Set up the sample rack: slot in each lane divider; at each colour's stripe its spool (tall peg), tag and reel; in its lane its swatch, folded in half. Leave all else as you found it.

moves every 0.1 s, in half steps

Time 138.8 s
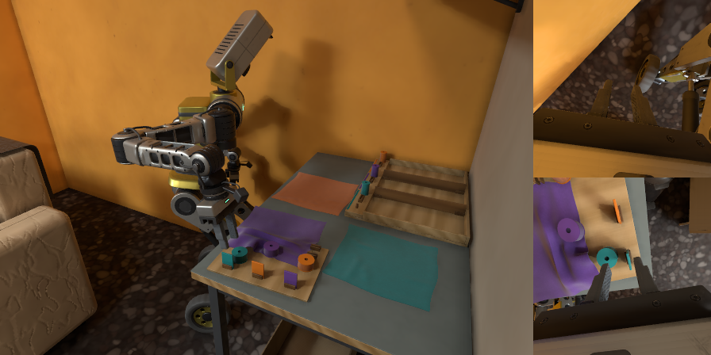C526 R475629414518598491457500410036e406581460 L454709636491599514514515402030e398617637

Re496510504
R500500500
hold
hold
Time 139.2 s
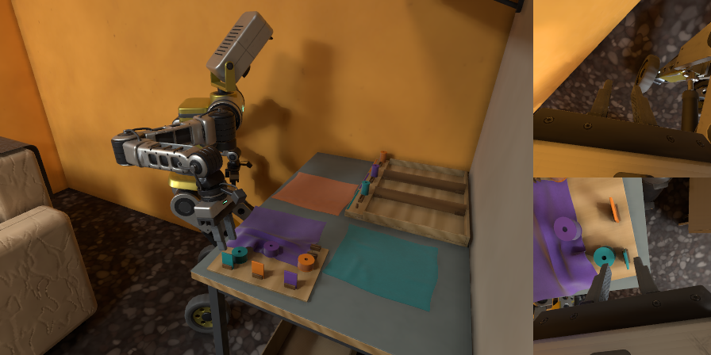C526 R475629414518598491457500410036e406582460 L454709636491599514514515402030e397618637

hold
R498526500500500500494
R496550498
R496558496500498498500
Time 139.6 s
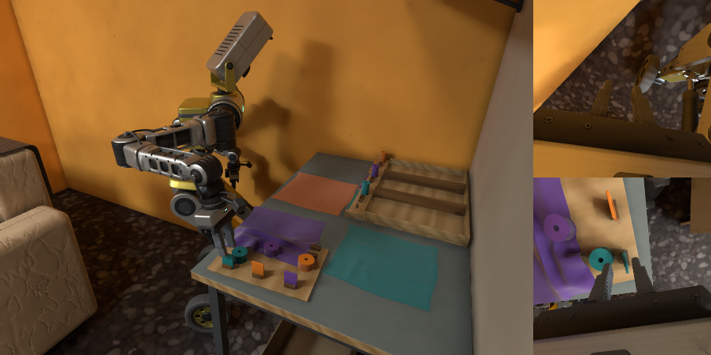C526 R475636414518598491457500410030e406583460 L454709636491599514514515402030e397618637

R496552494500498498494
R498532496
hold
hold
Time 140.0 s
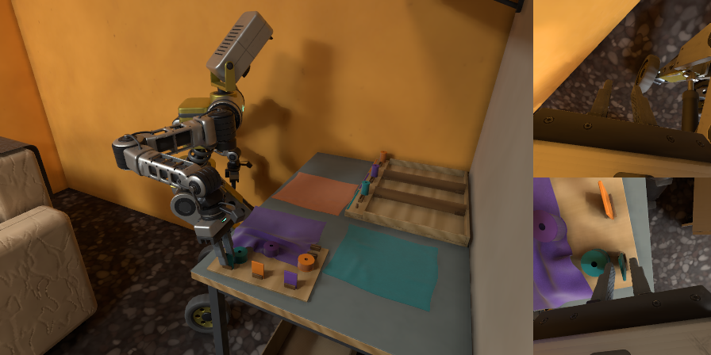C526 R474641413520598491458501409024e406585461 L454709636491599514514515402030e397618637

R500506500500500502494
hold
R500506500500500502494
hold
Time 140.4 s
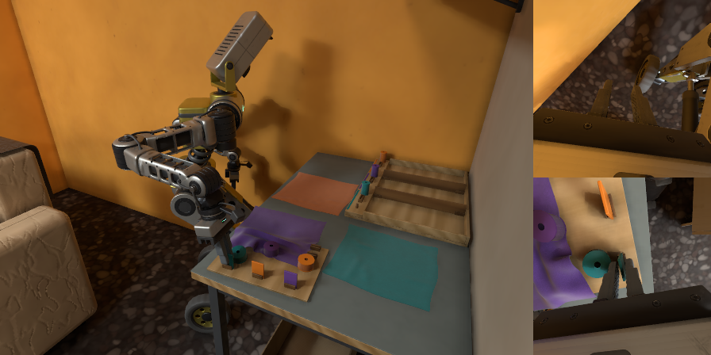C526 R474641413519598491458500409012e406585461 L454709636491599514514515402030e397618637

R502504502500500500496
hold
R500500500500500500497
hold
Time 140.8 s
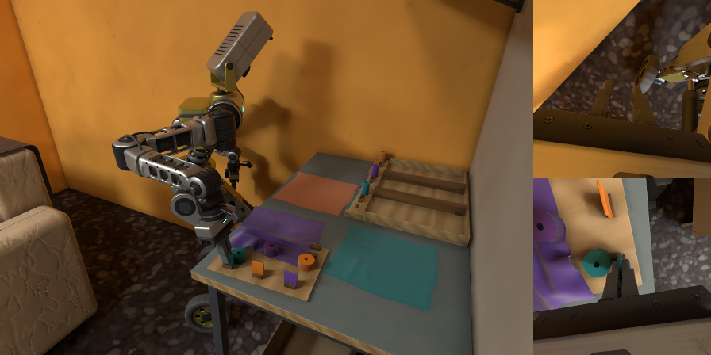C526 R474642413519598491458500409003e406586461 L454709636491599514514515402030e397618637

hold
hold
hold
R500500500500500500504
R500494500
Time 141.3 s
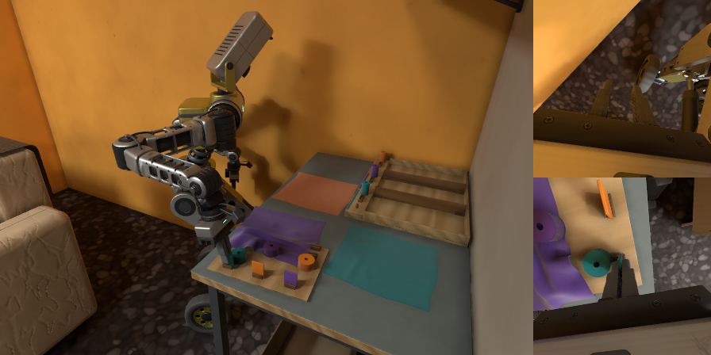C526 R474642413519598491458500409003e406585461 L454709636491599514514515402030e397618637

R500484500
R500476500
R500474502e500496500
R508456504e504494496
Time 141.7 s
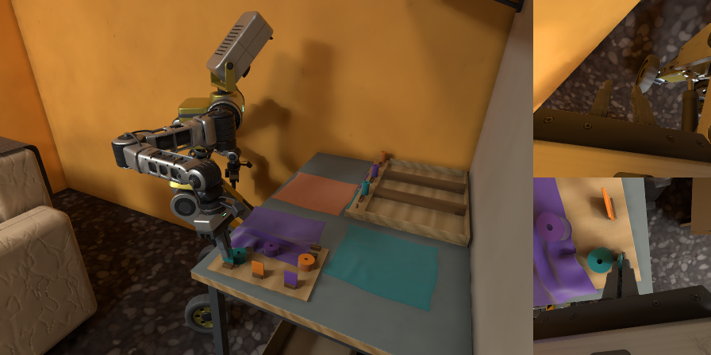C526 R474636413519598492458500409003e406584461 L454709636491599514514515402030e397618637

R516428511e506480490
R533430521500492500500e515478483
R553460538500478500500
R568484547500470500500
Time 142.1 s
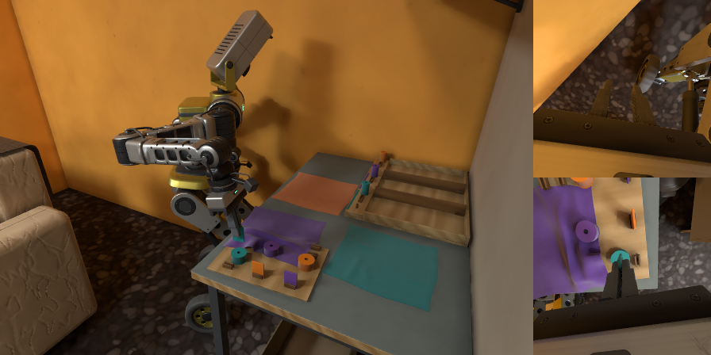C526 R483624419520598493468500405003e408581458 L454709636491599514514515402030e398617637

R572494551500466500500
R572492553500466500500
R570490555502466500500e544502462
R568490555502466500500
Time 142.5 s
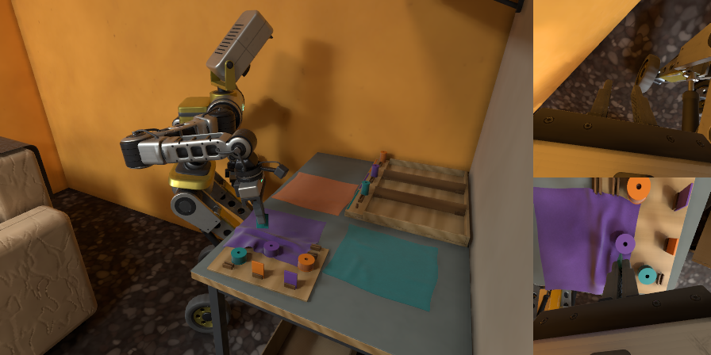C526 R498623431520598499492500400003e417580450 L454709636491599514514515402030e398618637

R568492551500466500500
R568492551500466500500
R568490553500466498500
R570490557500468498500
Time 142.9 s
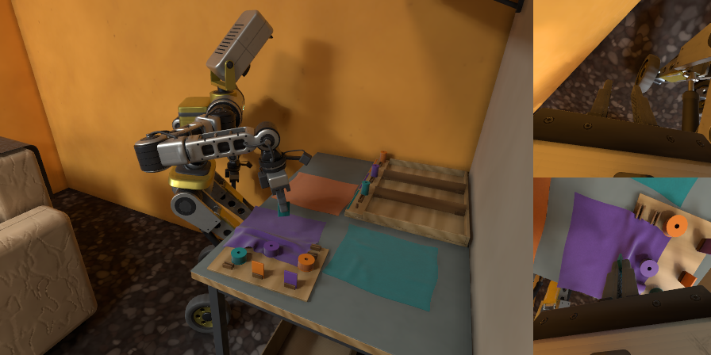C526 R513621442520598504518500402003e429579442 L454709636491599514514515402030e398618637

R576492559500468500500e582504463
R582498557500466500500e593506468
R586500552500466500500
R586500550500468500500
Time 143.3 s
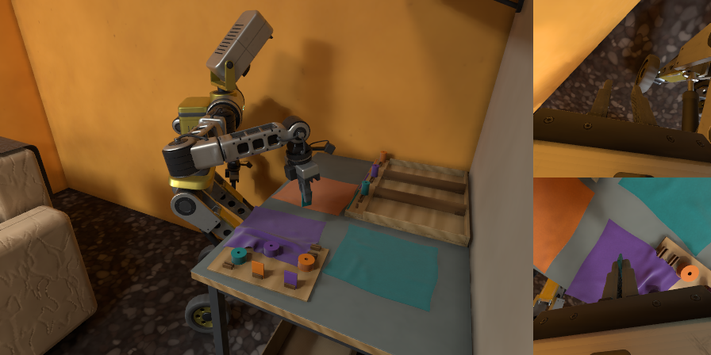C526 R531620454518598509541500409003e448579435 L454709636491599514514515402030e398618637

R586498552500468498500
R584500555500466498500
R582500555500468498500
R580500553500468500500
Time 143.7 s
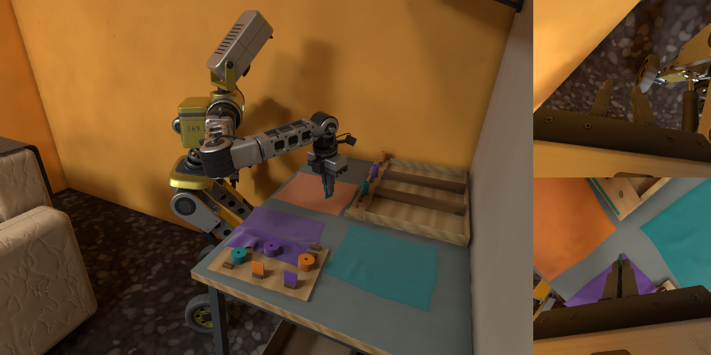C526 R548620466516598513562500422003e471580434 L454709636491599514514515402030e398618637

R578498553500466500500
R580498555500466498500
R582498555500468498500
R582502553500468500500e595498538
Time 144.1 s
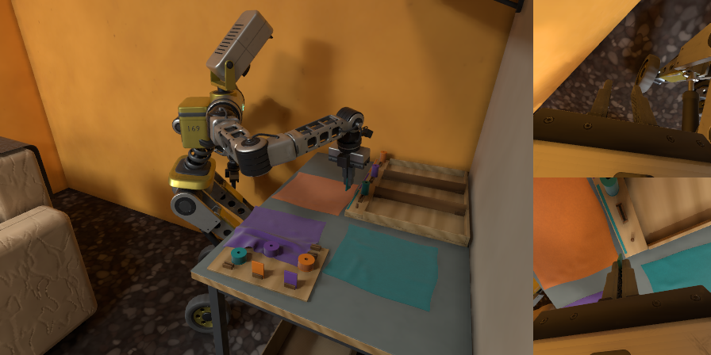C526 R566620478512598517580501440003e492581440 L454709636491599514514515402030e398618637

R580504551500468500500e588496544
R566512547500474498500
R543530536
R525544529
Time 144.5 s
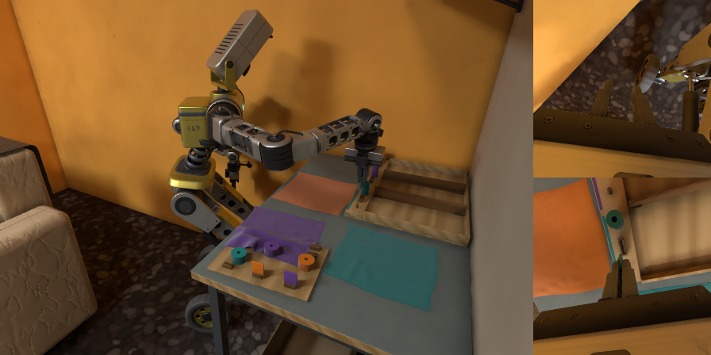C526 R578624487509598518588500452003e507581448 L454709636491599514514515402030e398617637

R519548529
R515538525
hold
hold
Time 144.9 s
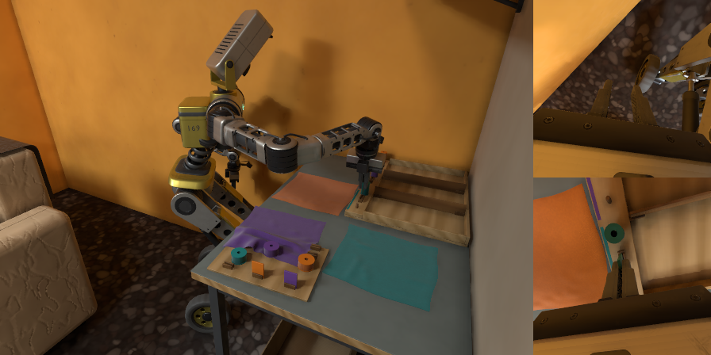C526 R580630491510598518588500452003e510584451 L454709636491599514514515402030e398617637

hold
R500500500
hold
R498506500
R498512498
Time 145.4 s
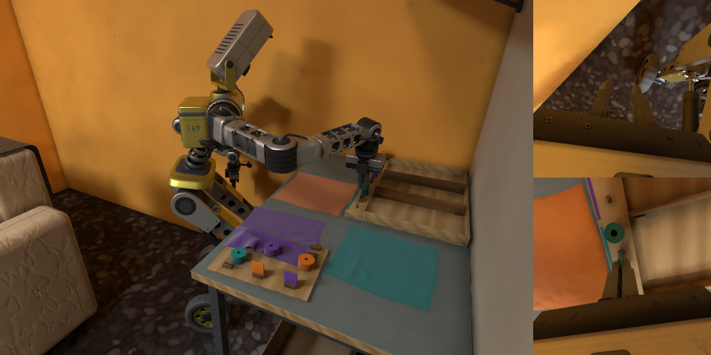C526 R580631491510598518588500452003e510584451 L454709636491599514514515402030e398617637

R498516498
R498514498
R498508500
hold
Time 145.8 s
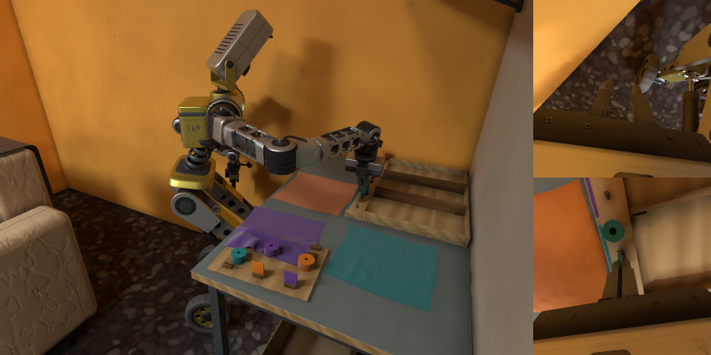C526 R580634491510598518588500452003e509585450 L454709636491599514514515402030e398617637

hold
R500500500
hold
R500502500
R500504500
R500506500
R500506500
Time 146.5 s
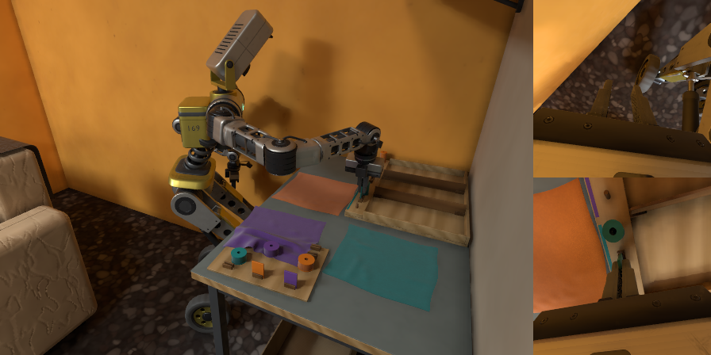C526 R580634491510598518588500452003e509586450 L454709636491599514514515402030e398617637

R500506500
R500506498
R500510498
R500500500
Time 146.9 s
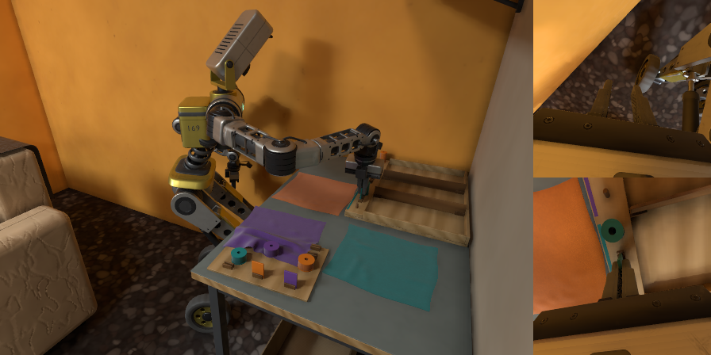C526 R580636491510598518588500452003e509586450 L454709636491599514514515402030e398617637

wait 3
R500500500
hold
hold
R500500498
hold
hold
R500502500
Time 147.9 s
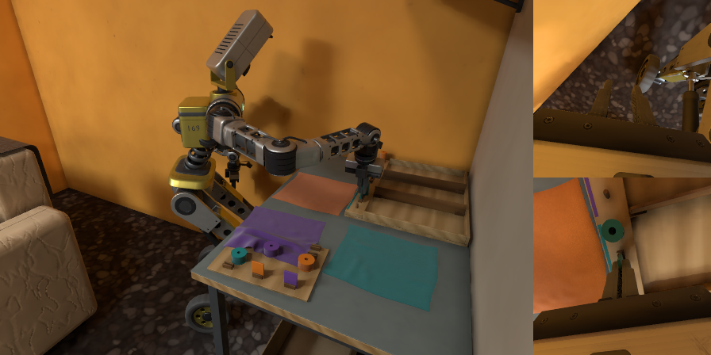C526 R580635491510598518588500452003e509586450 L454709636491599514514515402030e398617637

R500504500
R498508500
R498508498
R498506498
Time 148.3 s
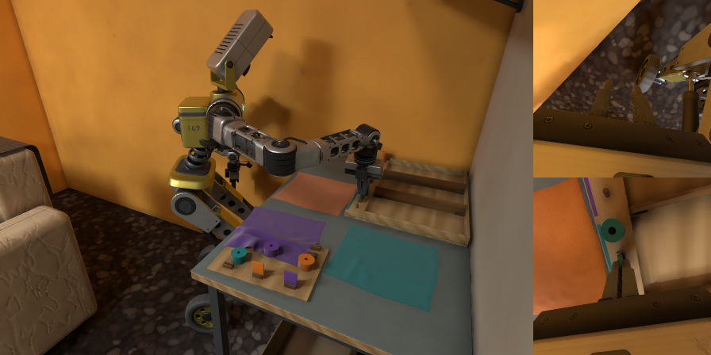C526 R580636491510598519588500452003e509586450 L454709636491599514514515402030e398617637

R500506498
R500508498
R500508498
R498508500
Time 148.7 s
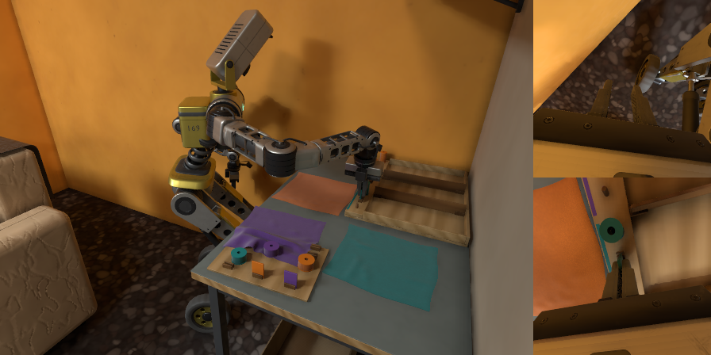C526 R580637491510598519588500452003e509587450 L454709636491599514514515402030e398617637

R498506500
R498506500
hold
R500500500
hold
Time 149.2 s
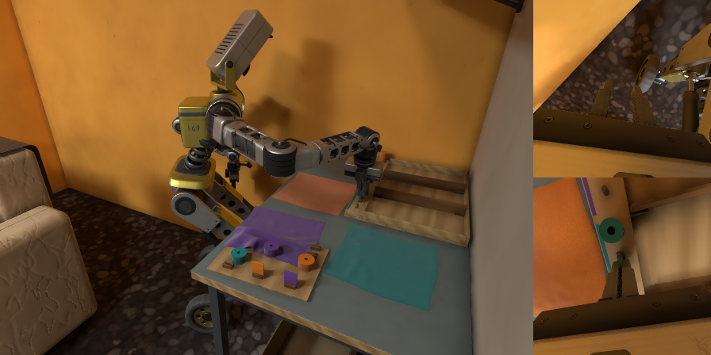C526 R580638491510598518588500452003e509587450 L454709636491599514514515402030e398617637

hold
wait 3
R500500498500500500517
hold
hold
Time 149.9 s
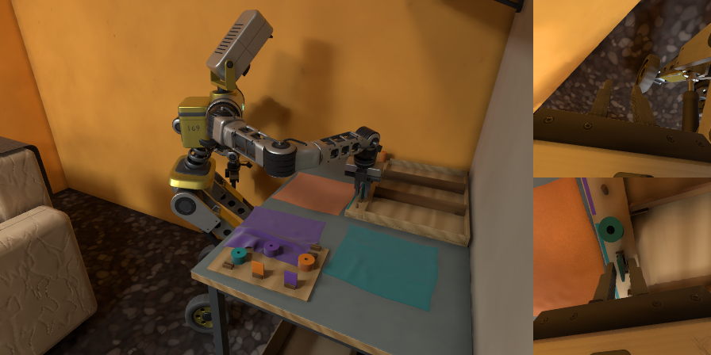C526 R580638491510598518588500452020e509587450 L454709636491599514514515402030e398617637

hold
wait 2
R496484500
R494468498
R494460494
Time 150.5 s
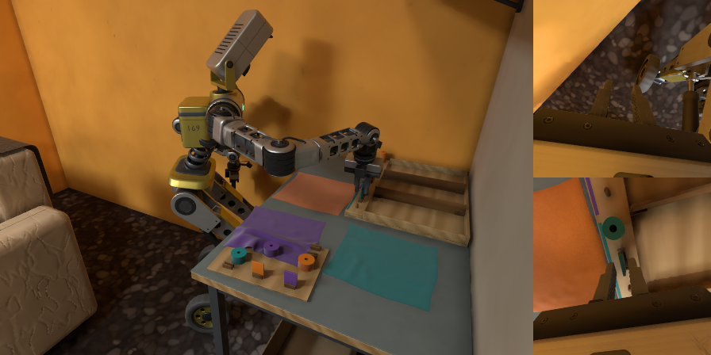C526 R579633490510598518588500452020e508586450 L454709636491599514514515402030e398617637

R492462488500502500500
R477460471502514500500
R460460454504526498500
R450462444504534498500
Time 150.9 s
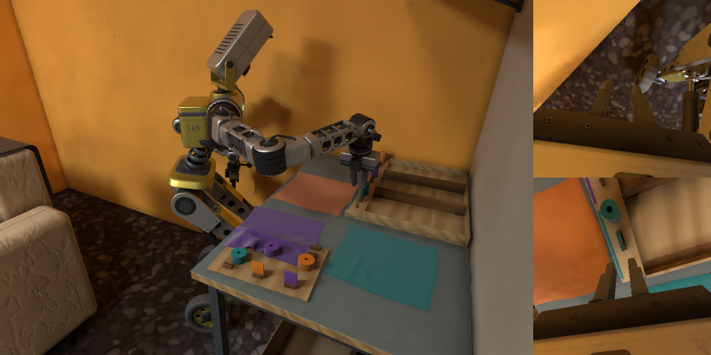C526 R573625483514597518581500441020e502583445 L454709636491599514514515402030e398617637

R448466444504534498500
R452480440502534498500
R455494436500532500500
R459500436500532500500
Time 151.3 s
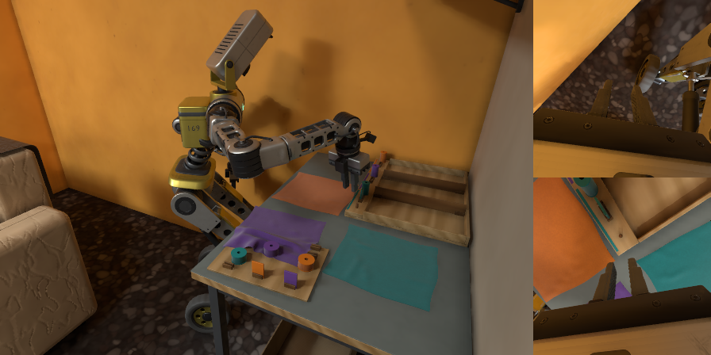C526 R563621470519597515563500423020e487581438 L454709636491599514514515402030e398617637

R458500438500532500500
R457502436500532500500
R455502436500532500500
R455500436500532500500
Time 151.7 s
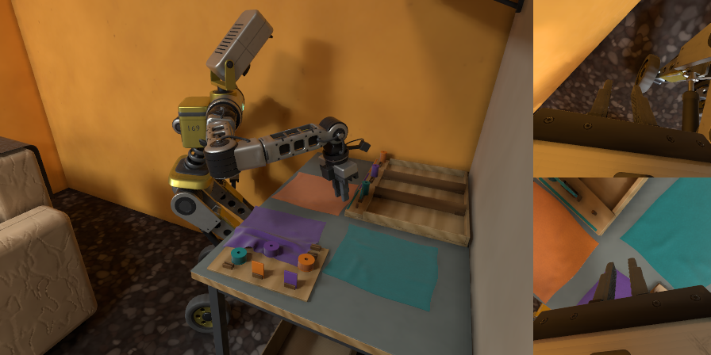C526 R553621456523597510543500410020e473580435 L454709636491599514514515402030e398617637

R456500438500532500500
R459500436500534500500
R457500436500534500500
R455498436500532500500
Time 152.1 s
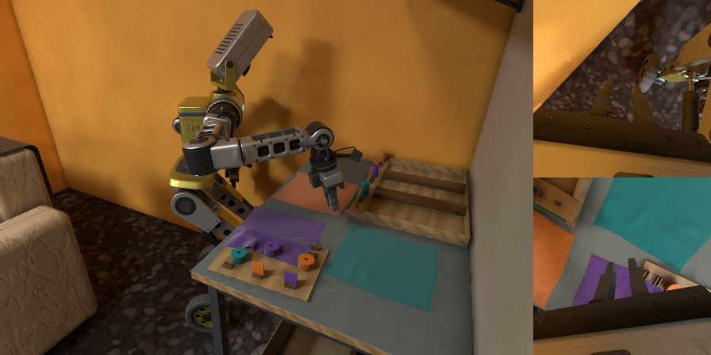C526 R544621442525597505519500402020e461578434 L454709636491599514514515402030e398617637

R455498436500532500500e450500502
R455502434500532500500
R455506434500532500500
R455504432500532500500
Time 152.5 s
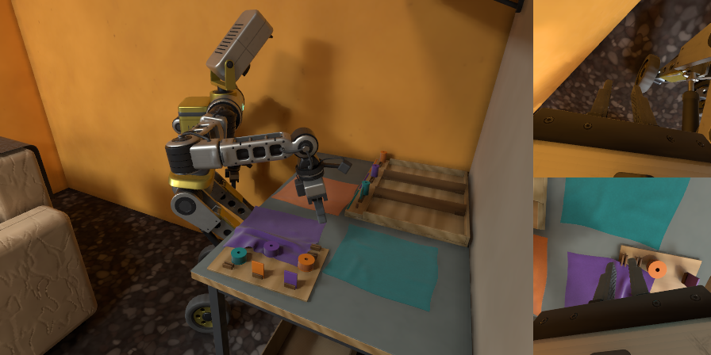C526 R534622428526597499495500400020e450577435 L454709636491599514514515402030e398617637

R455498434500532500500
R457498436500532500500
R457500436500532500500
R457500434500532500500
